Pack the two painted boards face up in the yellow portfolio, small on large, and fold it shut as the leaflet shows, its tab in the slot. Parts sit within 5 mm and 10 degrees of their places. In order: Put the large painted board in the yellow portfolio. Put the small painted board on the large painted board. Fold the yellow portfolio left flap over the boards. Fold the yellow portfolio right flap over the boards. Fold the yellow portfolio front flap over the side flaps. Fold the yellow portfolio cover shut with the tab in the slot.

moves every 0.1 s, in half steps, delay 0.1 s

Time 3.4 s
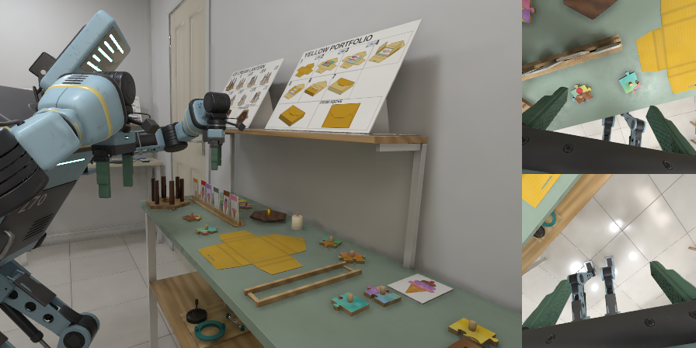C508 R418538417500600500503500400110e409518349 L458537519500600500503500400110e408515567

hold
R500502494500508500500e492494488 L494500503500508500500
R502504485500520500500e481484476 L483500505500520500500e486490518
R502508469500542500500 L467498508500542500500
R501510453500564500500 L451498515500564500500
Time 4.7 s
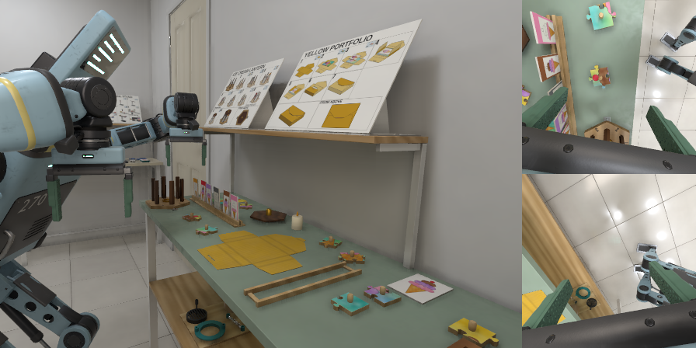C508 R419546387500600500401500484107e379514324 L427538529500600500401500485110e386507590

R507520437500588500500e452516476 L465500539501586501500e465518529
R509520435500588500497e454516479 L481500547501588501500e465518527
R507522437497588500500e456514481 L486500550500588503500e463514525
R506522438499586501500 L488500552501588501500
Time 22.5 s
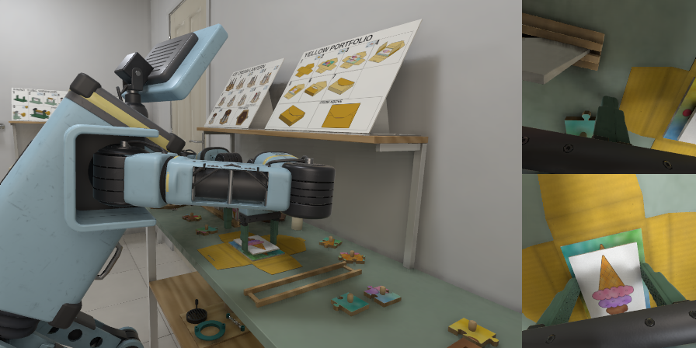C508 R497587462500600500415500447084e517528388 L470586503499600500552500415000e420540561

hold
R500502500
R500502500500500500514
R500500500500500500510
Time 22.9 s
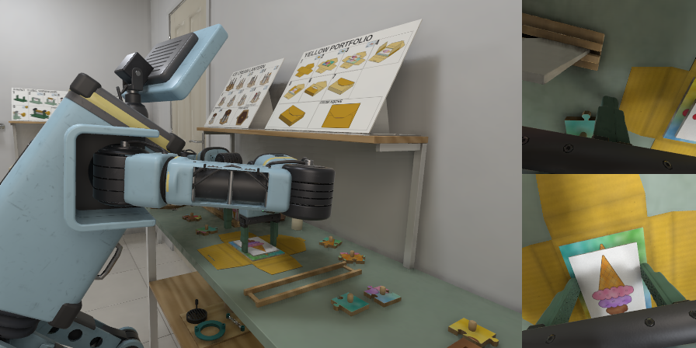C508 R497587462500600500415500447085e517529388 L470586503500600500552500415000e420540561

hold
hold
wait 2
R500492500
R500484500
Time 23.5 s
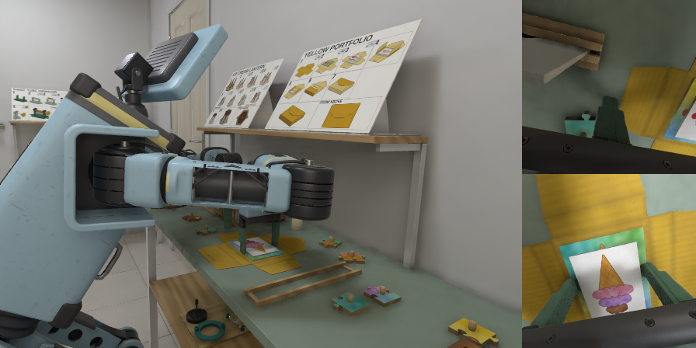C508 R497587462500600500415500447094e517529388 L470586503500600500552500415000e420540561

R499476499
R499474499500498500496
R503482497500492500500
R506492492500482500486
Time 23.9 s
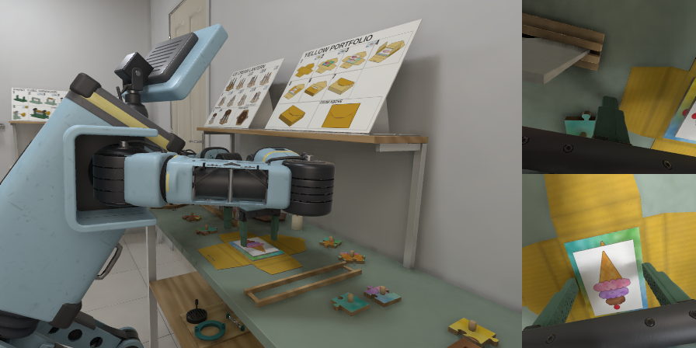C508 R497582462500600500417500445090e517526387 L470586503500600499552500415000e420540561

R511496482500466500500
R515494475500452500485
R518492473500444500500e497490467
R517492471500440500485e496488469
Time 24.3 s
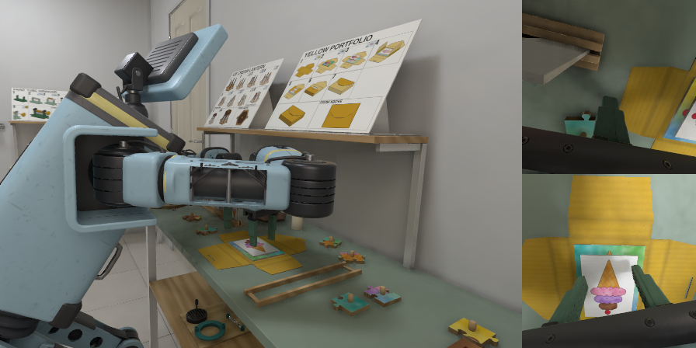C508 R500581457500600500439500421061e517525382 L470586503500600499552500415000e420540561

R518494470500440500500
R520496468500440500486
R523498460500440500500
R528502450500438500487
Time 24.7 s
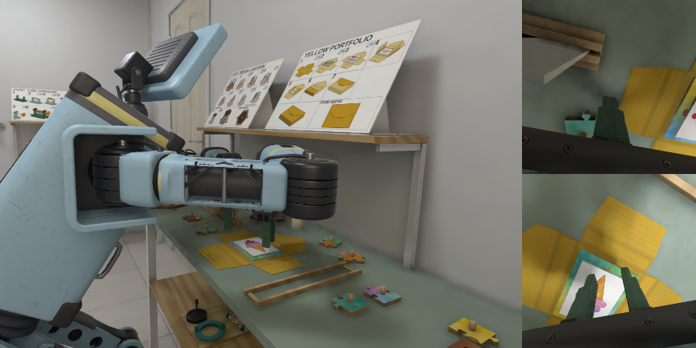C508 R504580450500600501480501402034e515525373 L470586503499600499552500415000e420540561

R533506444500438500500
R533508441500440500488
R534508439499440499500
R533510444499442499492e479496444
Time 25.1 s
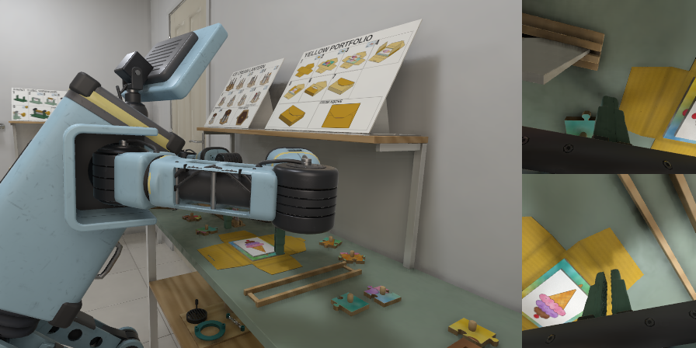C508 R511581437500600501525501403008e511526359 L470586503500600499552500415000e420540561

R528516450499450501500
R522518461499462501500
R514520477500478500500
R506518492500490500500
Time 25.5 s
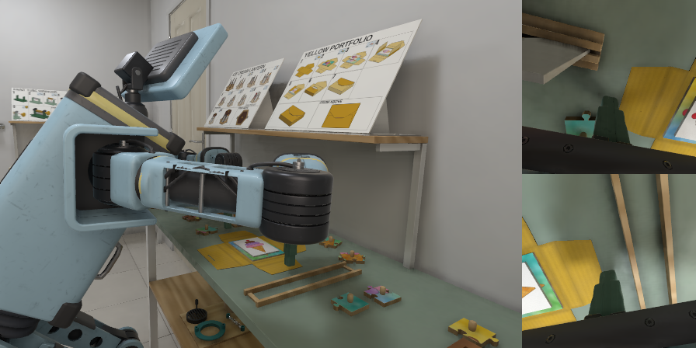C508 R516585428500600501551501414000e508526352 L470586503500600499552500415000e420540561

hold
R500504500
hold
hold
Le500490503
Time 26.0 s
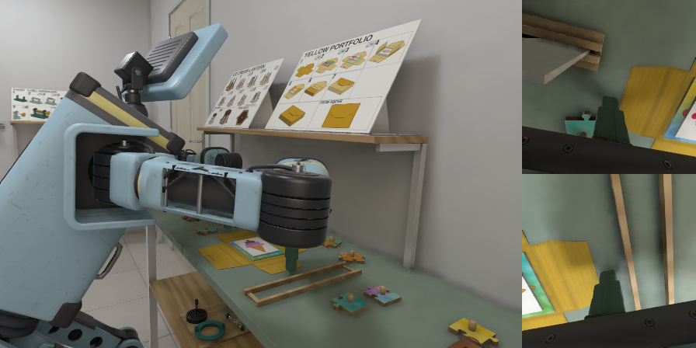C508 R516586428500600500553500415000e508527351 L470586503500600500552500415000e420540561

Le501468507
Le503454506
Le503444506
Le504442502
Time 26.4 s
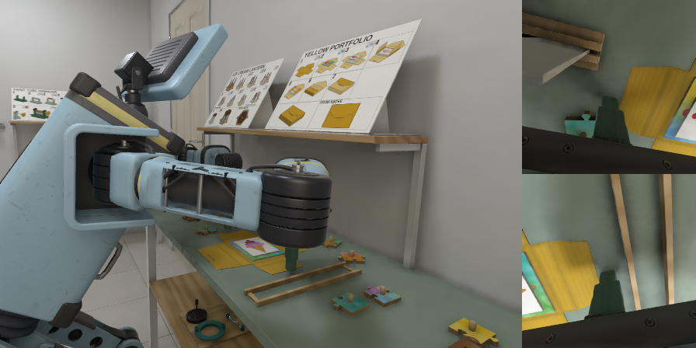C508 R516586428500600500552500415000e508527351 L470586503500600500552500415000e420531562

R500500500 Le504440499
Le504438496
hold
Le500484500
